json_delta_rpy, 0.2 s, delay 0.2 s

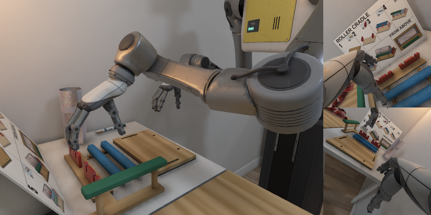R 369 -239 86, 9 3 -100, 93 34 10, 104, tips 9 -10 133, 25 112 135, 7 113 135, -11 113 131. L 662 104 132, 0 0 -100, -93 -37 0, 104, tips 9 10 133, 25 -112 135, 6 -113 135, -11 -113 131. Base. Camera 635 615 351, -25 -93 -28, -97 26 1

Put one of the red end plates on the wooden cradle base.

{}
